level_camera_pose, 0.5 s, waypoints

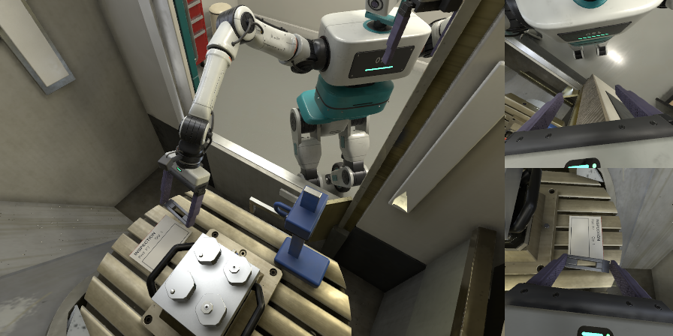R -231 674 358, -32 87 -37, -76 0 65, 105. L 407 378 645, 0 100 0, 98 0 18, 128. Camera 732, -2 80 60, 100 2 0
R442668339468587463424500565105 L602594411500600500598500518128

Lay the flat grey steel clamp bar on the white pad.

R432673321473587457415500553090 L602595411
